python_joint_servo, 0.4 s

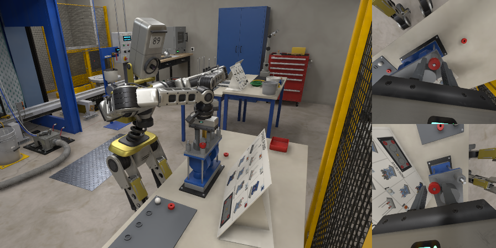R joints 117 27 -108 92 -66 84 144, 455 -101 245, 0 0 -100, -99 -10 0, 37. L joints 110 33 -93 114 -72 91 -137, 364 89 245, 0 0 -100, 60 80 0, 37. Torso joints 383. Base. Camera 877 -859 696, -51 77 -39, 83 55 -1
right.servo_j([2.039, 0.474, -1.888, 1.613, -1.160, 1.472, 2.522])
right.gripper.move(0.037)
left.servo_j([1.912, 0.580, -1.615, 1.982, -1.256, 1.589, -2.386])
left.gripper.move(0.037)
torso.move(0.383)
base.move(0.000, 0.000, 0.000)

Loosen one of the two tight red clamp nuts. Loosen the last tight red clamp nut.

right.servo_j([1.993, 0.485, -1.826, 1.611, -1.201, 1.513, 2.031])
right.gripper.move(0.000)
left.servo_j([1.946, 0.584, -1.656, 1.983, -1.234, 1.555, -1.905])
left.gripper.move(0.000)
